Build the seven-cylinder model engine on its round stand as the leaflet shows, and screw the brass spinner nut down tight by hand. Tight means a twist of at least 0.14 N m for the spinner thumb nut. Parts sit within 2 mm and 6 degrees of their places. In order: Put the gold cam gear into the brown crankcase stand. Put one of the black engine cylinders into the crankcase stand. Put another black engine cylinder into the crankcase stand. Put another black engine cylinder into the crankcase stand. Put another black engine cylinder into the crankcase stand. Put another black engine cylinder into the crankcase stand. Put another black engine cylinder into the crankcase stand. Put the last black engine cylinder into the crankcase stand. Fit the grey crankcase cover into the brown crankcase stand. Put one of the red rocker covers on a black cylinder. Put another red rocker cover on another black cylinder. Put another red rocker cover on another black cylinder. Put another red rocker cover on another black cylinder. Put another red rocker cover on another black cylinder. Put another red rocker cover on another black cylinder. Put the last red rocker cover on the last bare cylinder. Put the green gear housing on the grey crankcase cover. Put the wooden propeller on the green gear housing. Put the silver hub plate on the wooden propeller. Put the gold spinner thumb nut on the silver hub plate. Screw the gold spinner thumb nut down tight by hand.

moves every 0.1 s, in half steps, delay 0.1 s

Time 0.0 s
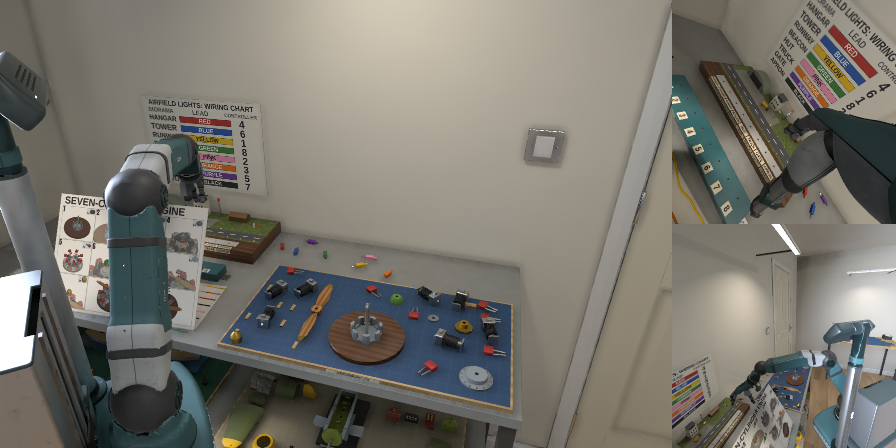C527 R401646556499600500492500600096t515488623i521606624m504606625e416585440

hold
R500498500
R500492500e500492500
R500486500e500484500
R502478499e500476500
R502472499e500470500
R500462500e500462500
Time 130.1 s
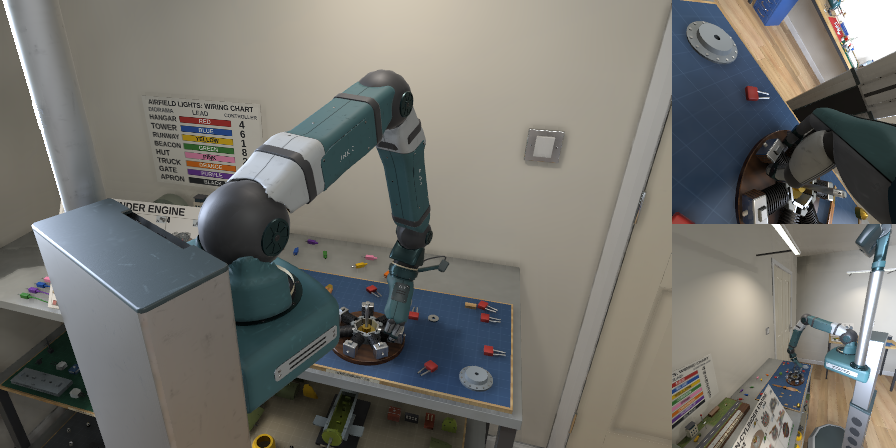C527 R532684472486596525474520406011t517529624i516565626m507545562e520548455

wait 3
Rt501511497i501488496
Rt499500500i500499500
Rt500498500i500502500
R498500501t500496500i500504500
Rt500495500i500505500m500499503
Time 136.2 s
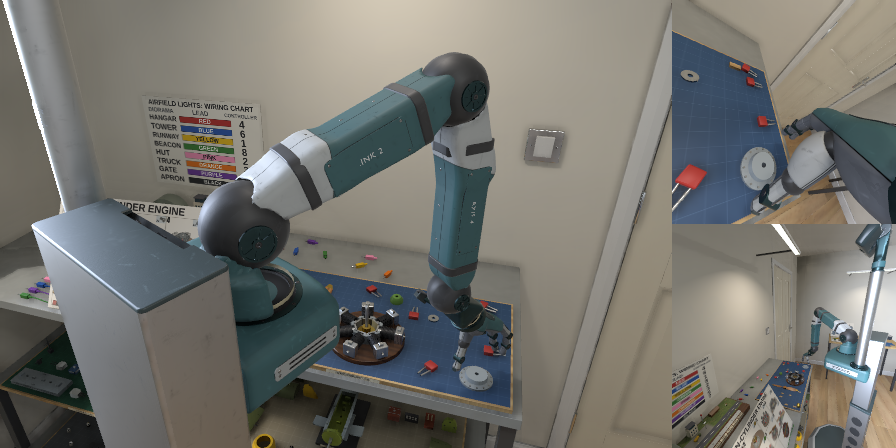C527 R573677444501600498588500548094t515492624i523599626m507604625e542537424

R501522502t500512500m500488500
R500528500t500505500i500493499m500488500
R500532500t500506500i500492500m500490500
R500534500t500507500i500499500m500499500
R500532500t500503500i500497500m500497500
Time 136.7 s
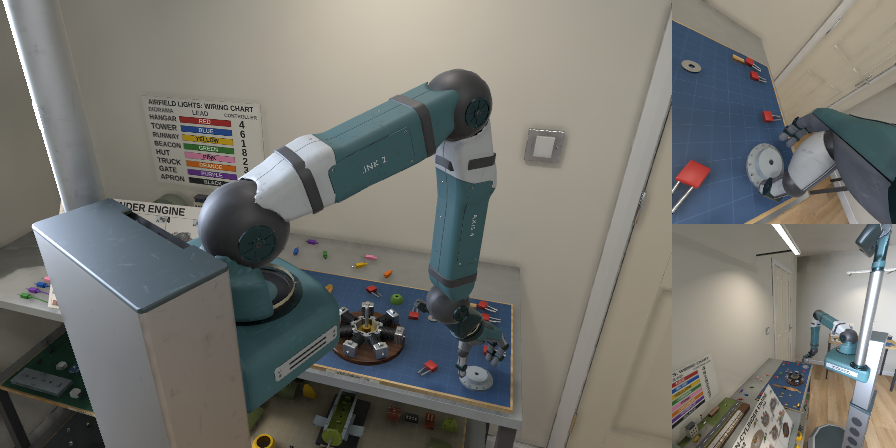C527 R574684444501600498588500548062t515508624i523586626m506585625e544542425

R500524500t500504500m500497500
R500514500t500510500i500493500m500492499
R500506500t500502500i501500500m500499500
Rt500497500i501500500
Ri500501500
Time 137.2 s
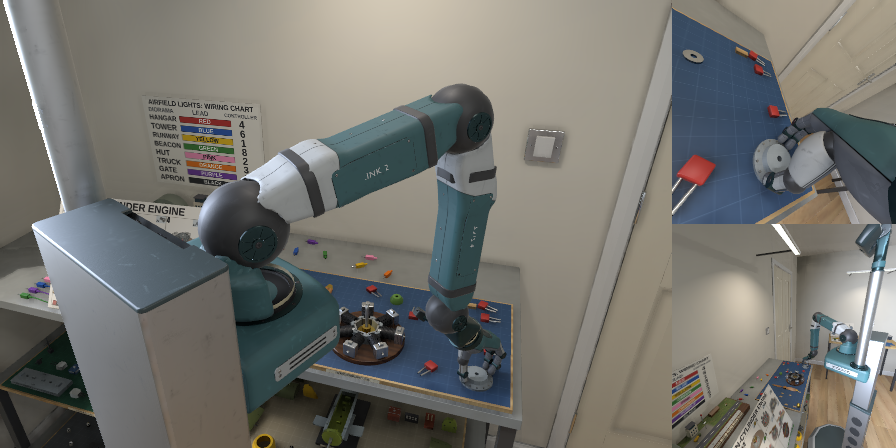C527 R574688444501600498588500548051t515516625i524583626m506582625e545548426

hold
Rt500506500i500494500m500494500
Rt500512500i500488500m500488500
Rt500512500m500488500
Rt500502500i500499500m500498500
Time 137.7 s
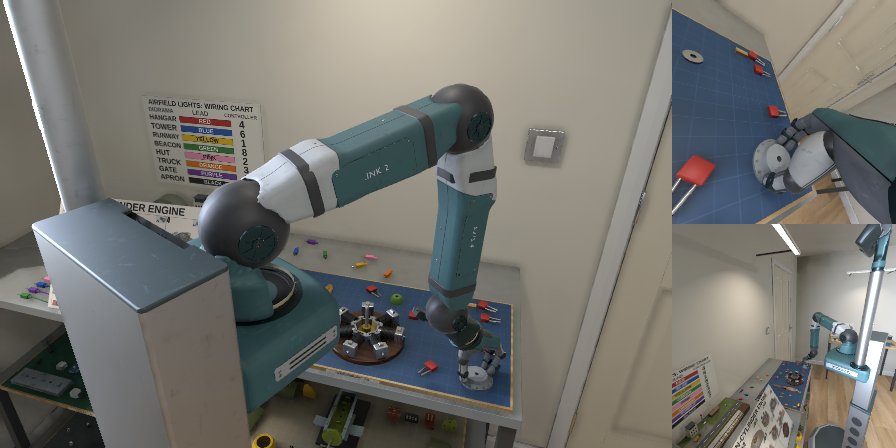C527 R574688444501600498588500548043t515518625i524576626m506576626e545548426

Rt500505499i500500499m500498499
Rt501510498i499497499m500497498
Rt501512498i499495499m500495499
Rt501513497i499494499m500493498
Rm500493499
Rt500512498i500494499
Rt500511498
Rt500512498
